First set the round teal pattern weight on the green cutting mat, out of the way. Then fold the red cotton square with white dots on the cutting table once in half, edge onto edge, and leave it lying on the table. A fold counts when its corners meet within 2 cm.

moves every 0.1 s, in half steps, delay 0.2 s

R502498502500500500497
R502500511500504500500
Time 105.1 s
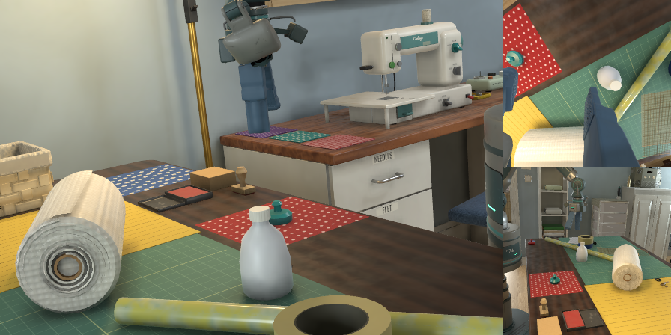C512 R502546510500600500479500402090e578426522

R504506523498508502490
R505518550495516503500
R504528576495524503492
R506536597495532503500
R506540607493536505491
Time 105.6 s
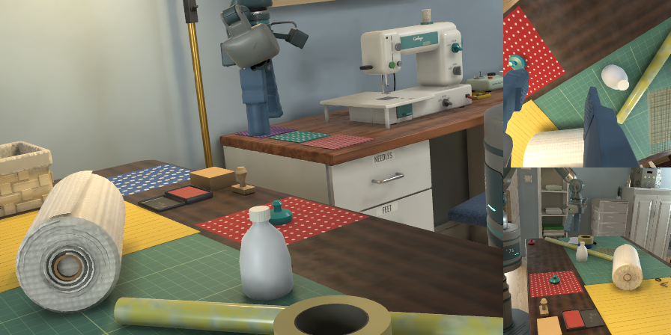C512 R502550518499600498470498405072e577426526

R507544611493538507500
R505546611493538505492
R504550609495540505500
R504554607495540505494
R505560603495536505500
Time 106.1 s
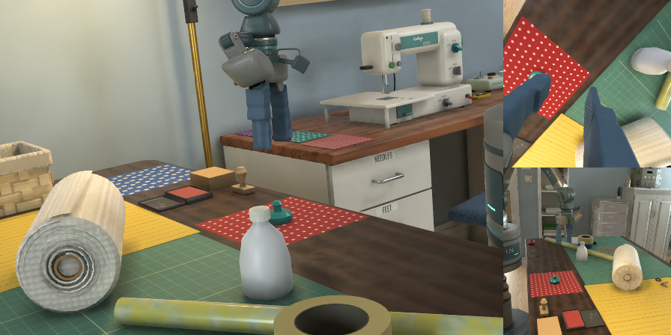C512 R503561545493600493441490420055e573429540

R505566601495532505495
R505568594495530505500
R504566584497528504500
R504556566497522504500
R504540545500516502500
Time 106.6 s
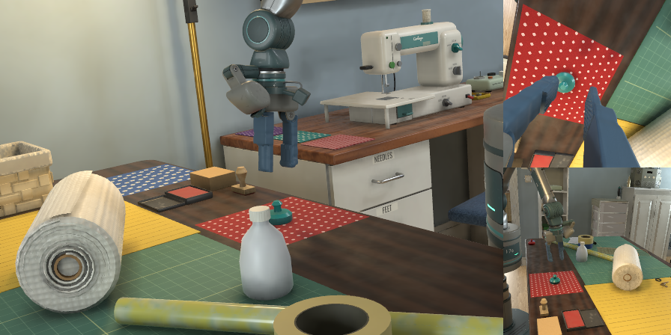C512 R505578570487599490421484440044e566438556

R503522525500510502500
hold
hold
hold
hold
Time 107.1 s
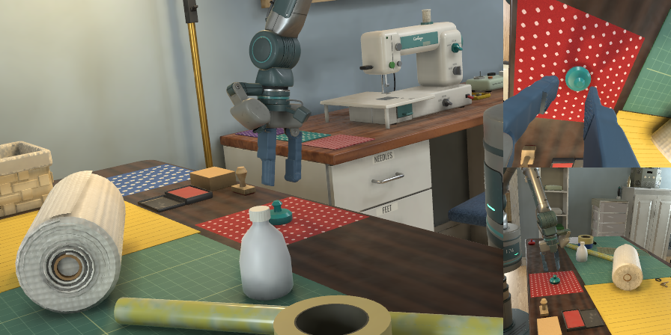C512 R505584576485598490417482447044e564442561

hold
R502498500
R502496498
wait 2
R502496498
hold
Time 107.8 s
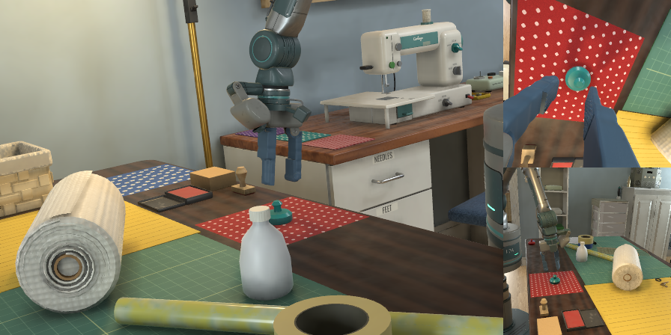C512 R505583576485598490417482447044e564442560

hold
R501510496
R499522494
R497536493
R497542495
R499546496
R500544498
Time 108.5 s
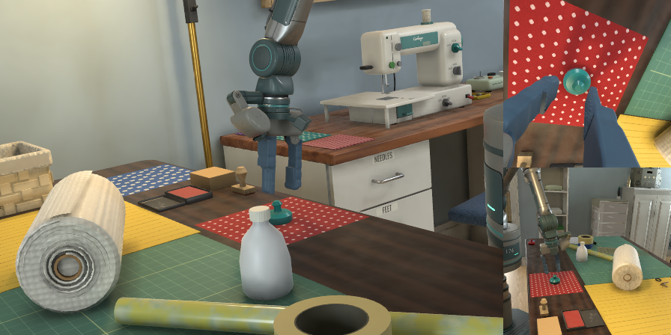C512 R504590575486598490417482447044e560447561

R502536498
R502528498
R502516498
hold
hold
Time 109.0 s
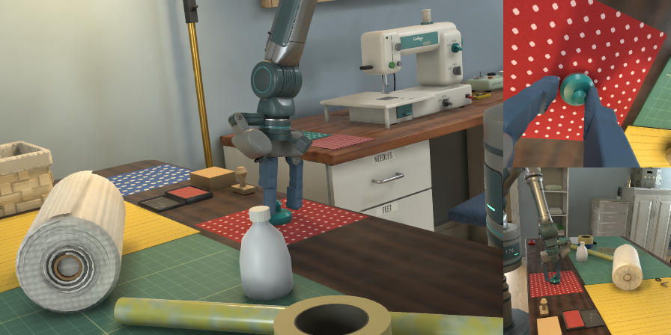C512 R504598575485598490417482447044e556452563

R503506496500500500472
hold
hold
hold
hold
hold
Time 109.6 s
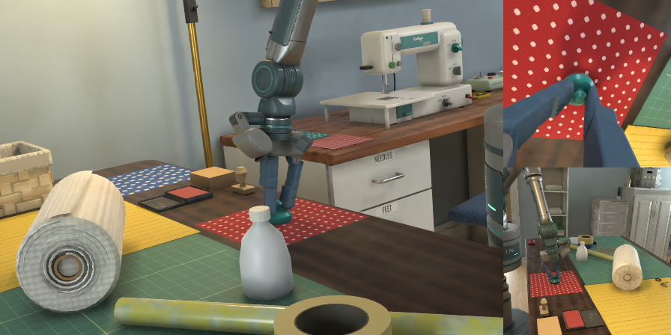C512 R504598575485598490417482447019e556452563

R503498496500500498496
R503484496
R495472481
R484460454
R474464424
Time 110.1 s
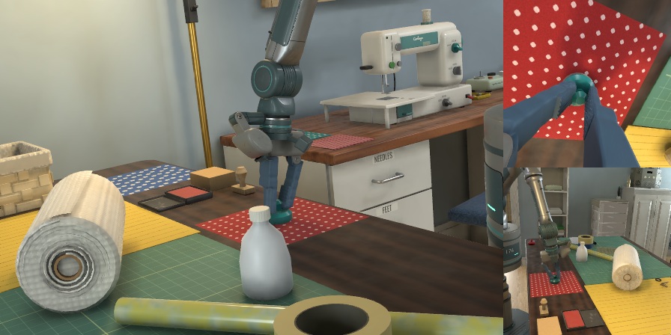C512 R504597575486599490417483447019e557450562

R464476402
R458488390
R458494388
R460496391
R460496391
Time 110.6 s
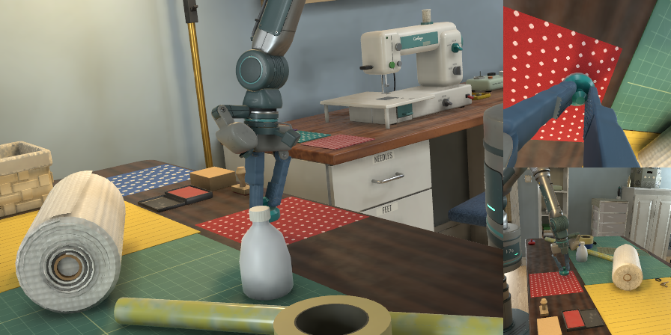C512 R495591554486599491417483447019e554448546

R458494390
R458494390
R464502400
R472516419
R481526450
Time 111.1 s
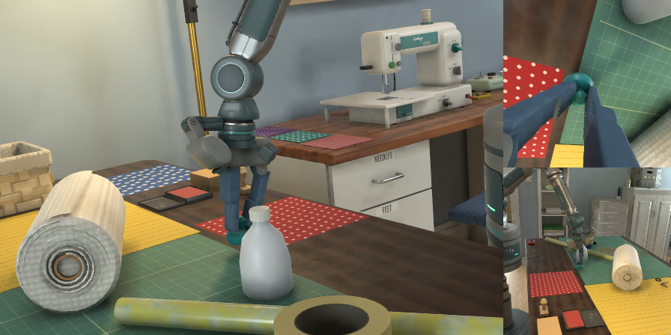C512 R484591527486599491417483447019e550452530

R492530478
R499522496
R504508503500500502500
hold
hold
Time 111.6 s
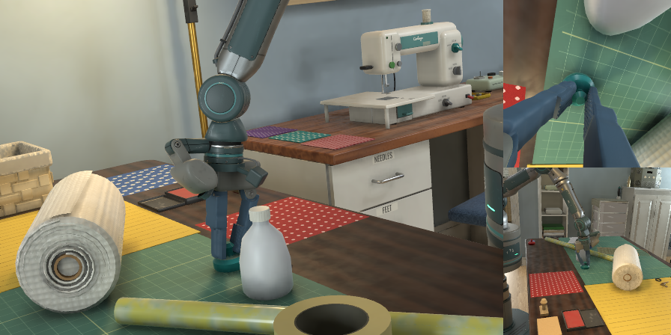C512 R481597517486598490417483447019e546457526

R502502502500500498510
R502502502500500500507
hold
hold
hold
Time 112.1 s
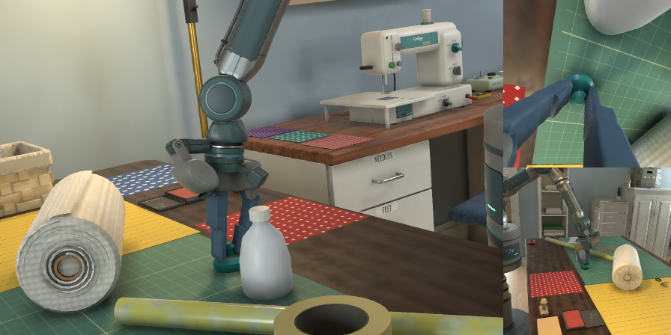C512 R481597517485598490417482447028e546457526

hold
R502486502
R502468502
R505436505
R512416514500500500505
